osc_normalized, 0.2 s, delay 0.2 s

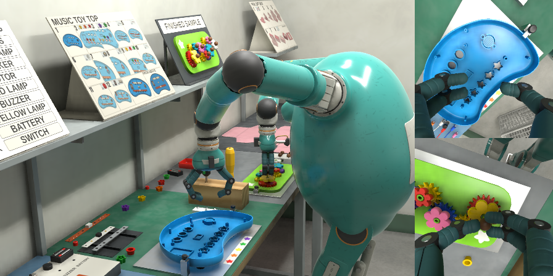R 272 -82 59, 0 0 -100, -41 91 0, 6, tips 0 -13 129, 12 9 130, -12 10 130. L 278 361 123, 0 0 -100, -78 -63 0, 44, tips 0 31 129, 12 -30 130, -12 -30 131. Base. Camera -385 1658 677, 44 -86 -25, -89 -45 -3

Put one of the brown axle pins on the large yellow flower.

[0.000, 0.000, -0.003, 0.000, 0.000, 0.000, 1.00, 0.000, 0.000, 0.000, 0.000, 0.000, 0.000, 0.000, 0.000, 0.000, 0.000, 0.000, 0.000, 0.000, 0.000, 0.000, 0.31, 0.000, 0.000, 0.000, 0.000, 0.000, 0.000, 0.000, 0.000, 0.000, 0.000, 0.000, 0.000]
